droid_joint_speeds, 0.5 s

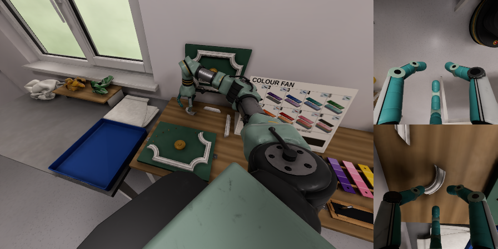R joints 71 52 -63 71 -145 120 57, 557 -440 51, 0 1 -100, -14 99 1, 52, tips 0 -34 146, 29 17 147, -29 17 147. L joints 90 61 -93 76 -122 104 -140, 524 482 72, 0 0 -100, -54 -84 0, 45, tips 0 30 147, 26 -15 146, -26 -15 146. Torso joints 306. Base. Head -39 47. Camera 88 -50 541, 52 -43 -73, -63 -78 0

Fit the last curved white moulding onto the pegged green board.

[-0.11, 0.06, 0.05, 0.12, 0.01, -0.04, 0.12, 0.63, 0.000, 0.000, 0.000, 0.000, 0.000, 0.000, 0.000, 0.000, 0.000, 0.00, 0.00, 0.00, 0.00, 0.00, 0.00, 0.00, 0.68, 0.000, 0.000, 0.000, 0.000, 0.000, 0.000, 0.000, 0.000, 0.000, 0.000, 0.000, 0.000, 0.000, 0.00, 0.00]
